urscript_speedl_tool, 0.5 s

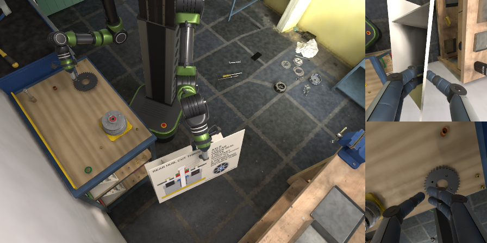R -541 1161 845, 0 100 0, -36 0 93, 4, tips 0 -11 146, 12 11 147, -12 11 147. L 136 911 308, 10 97 -20, 41 -23 -88, 0, tips 0 6 145, 12 -7 146, -12 -7 146. Base. Camera 2176, 6 89 45, 100 -7 0

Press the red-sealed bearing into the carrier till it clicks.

speedl(in_tool([0.001, 0.000, 0.000, 0.00, 0.00, 0.00]), a=5) # right
rq_move(247) # right
set_thumb([0.000, 0.000, 0.000]) # right
set_index([0.000, 0.000, 0.000]) # right
set_middle([0.000, 0.000, 0.000]) # right
speedl(in_tool([-0.213, -0.066, -0.009, 0.01, -0.09, 0.36]), a=5) # left
rq_move(255) # left
set_thumb([0.000, 0.000, 0.000]) # left
set_index([0.000, 0.000, 0.000]) # left
set_middle([0.000, 0.000, 0.000]) # left
set_base([0.000, 0.000, 0.000])
